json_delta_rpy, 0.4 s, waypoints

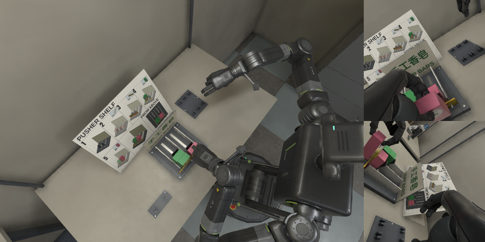R 494 -220 193, 42 5 -90, 54 79 29, 50, tips 15 14 124, 24 79 125, 6 79 125, -10 40 66, -21 39 60. L 433 65 146, 7 -18 -98, -93 33 -13, 24, tips 15 -26 124, 23 -65 125, 7 -65 125, -10 -43 56, -22 -42 51. Base. Camera 453 272 995, 13 -35 -93, -94 -35 0

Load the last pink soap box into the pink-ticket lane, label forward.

{"right": {"position": {"x": 0.2, "y": -0.1, "z": -0.2}, "thumb": {"thumb_x": 0.0, "thumb_y": 0.3, "thumb_z": 0.0}, "index": {"index_x": 0.0, "index_y": 0.1, "index_z": 0.0}, "middle": {"middle_x": 0.0, "middle_y": 0.1, "middle_z": 0.0}, "ring": {"ring_x": -0.1, "ring_y": -0.4, "ring_z": -0.5}, "little": {"little_x": 0.6, "little_y": -0.2, "little_z": -0.4}}, "left": {"position": {"x": 41.5, "y": -16.6, "z": -1.5}, "rotation": {"roll": -0.9, "pitch": -1.1, "yaw": 0.5}, "grip": 0.09, "thumb": {"thumb_x": 4.3, "thumb_y": -33.8, "thumb_z": -13.5}, "index": {"index_x": -2.2, "index_y": 18.1, "index_z": -6.1}, "middle": {"middle_x": -0.8, "middle_y": 17.0, "middle_z": -7.2}, "ring": {"ring_x": -0.1, "ring_y": -0.2, "ring_z": -0.1}, "little": {"little_x": 0.7, "little_y": 0.8, "little_z": 0.6}}, "base": {"forward": -0.1, "left": 0.3, "turn_left": 0.0}}
